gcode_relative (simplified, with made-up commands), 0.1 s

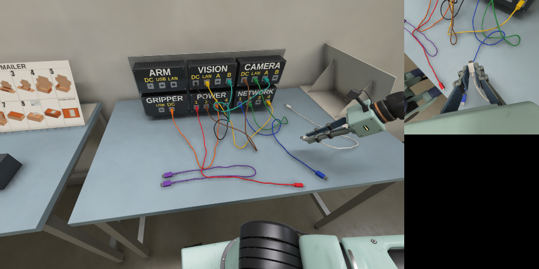R 368 -343 116, 36 45 -82, 79 -61 1, 16. Base. Head -8 45. Camera 0 124 557, 70 -10 -71, -14 -99 0

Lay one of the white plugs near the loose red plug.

G91 G1 X-8.6 Y26.4 Z1.8 A0.1 B0.0 C4.8 S0.0
